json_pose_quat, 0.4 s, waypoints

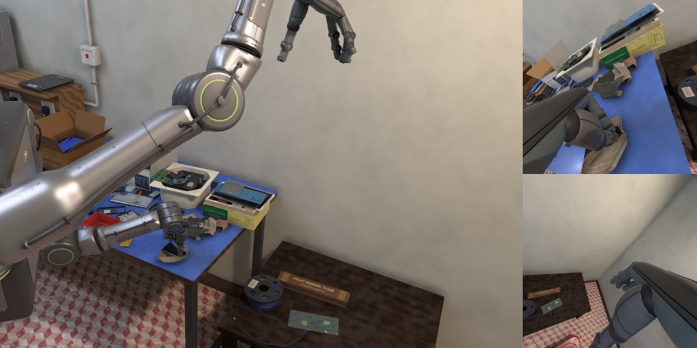R 739 33 818, 0 0 -100, 100 0 0, 114, tips 18 -13 147, 25 124 148, 5 125 149, -15 125 145, -33 123 122. L 506 424 24, -1 -3 -100, -27 -96 3, 0, tips 17 -48 149, 19 -63 150, 8 -54 74, -12 -51 67, -26 -50 60. Camera 302 -856 1054, 31 82 -48, 94 -32 7
{"right": {"position": [0.739, 0.033, 0.818], "rotation": [0.000, -0.707, -0.707, 0.002], "gripper": 0.114, "thumb": [0.018, -0.013, 0.147], "index": [0.025, 0.124, 0.148], "middle": [0.005, 0.125, 0.149], "ring": [-0.015, 0.125, 0.145], "little": [-0.033, 0.123, 0.122]}, "left": {"position": [0.506, 0.424, 0.024], "rotation": [0.014, 0.990, -0.137, -0.002], "gripper": 0.000, "thumb": [0.017, -0.048, 0.149], "index": [0.019, -0.063, 0.150], "middle": [0.008, -0.054, 0.074], "ring": [-0.012, -0.051, 0.067], "little": [-0.026, -0.050, 0.060]}}

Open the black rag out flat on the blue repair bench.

{"right": {"rotation": [0.000, -0.707, -0.707, 0.001]}, "left": {"position": [0.506, 0.423, 0.054], "thumb": [0.021, -0.082, 0.134], "index": [0.026, -0.030, 0.134], "middle": [0.008, -0.053, 0.075], "little": [-0.025, -0.049, 0.061]}}
